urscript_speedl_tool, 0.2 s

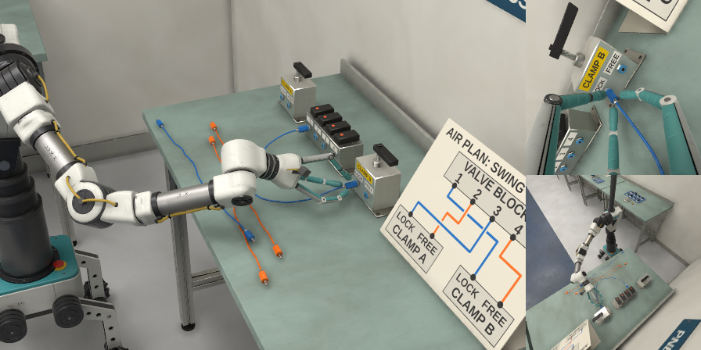R 180 1020 1482, 83 45 31, -43 89 -16, 25, tips 0 -19 199, 16 9 200, -16 10 200. Base. Camera 1947, -1 56 83, 100 1 0

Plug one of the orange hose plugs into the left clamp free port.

speedl(in_tool([0.002, -0.046, -0.047, 0.00, 0.00, 0.00]), a=5)
rq_move(215)
set_thumb([0.000, -0.006, 0.001])
set_index([0.007, 0.004, 0.001])
set_middle([-0.006, 0.001, 0.000])
set_base([0.000, 0.000, 0.00])
